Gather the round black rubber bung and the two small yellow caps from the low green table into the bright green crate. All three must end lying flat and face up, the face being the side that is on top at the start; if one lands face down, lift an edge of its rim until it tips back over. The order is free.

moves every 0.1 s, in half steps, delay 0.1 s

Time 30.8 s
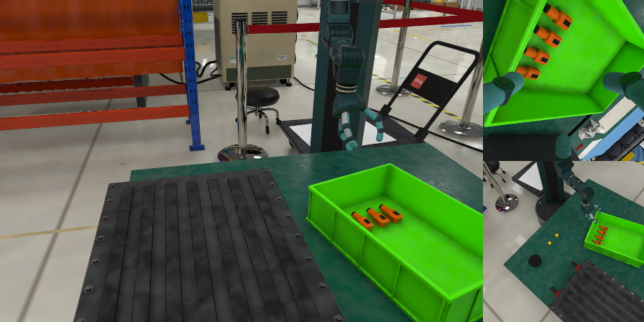C527 R585617505526580446534440428090t500446653i546527653m454527653e582556589

R500542500e500542500
R500542500e500542500
R500540500e500542500
R500534500e500542500
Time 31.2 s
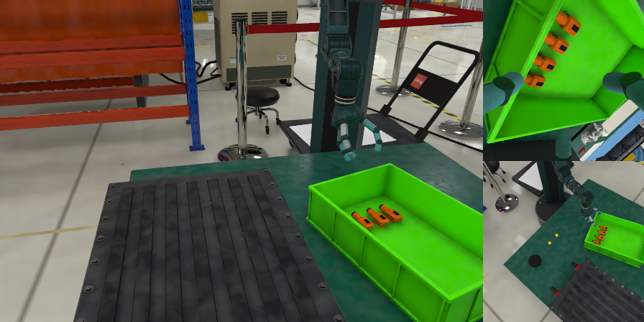C527 R585626505526580446534440428090t500446653i546527653m454527653e582565589

R500524502e500536502
R500512502e500520500
hold
hold
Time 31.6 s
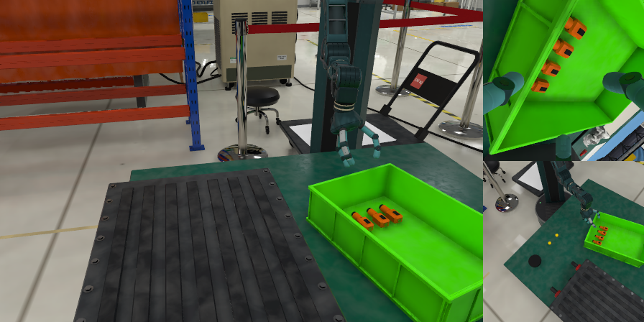C527 R585630505526580446534440428090t500446653i546527653m454527653e582572590

hold
hold
R501524496
R503546495
R503564495500502500500
